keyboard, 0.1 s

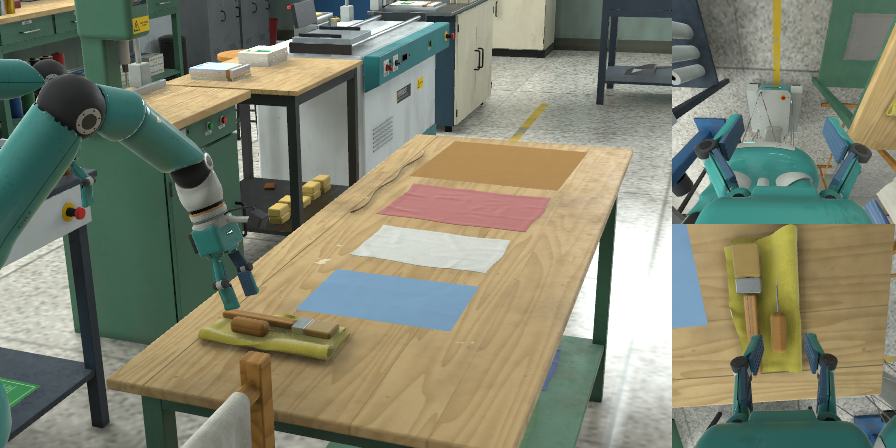R -179 645 1495, 31 94 -14, -41 0 -91, 54. L -522 538 1699, 0 100 0, 93 0 -37, 96. Camera 730, -1 33 94, 100 3 0

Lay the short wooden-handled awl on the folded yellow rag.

R> a8 r13 s5 z17
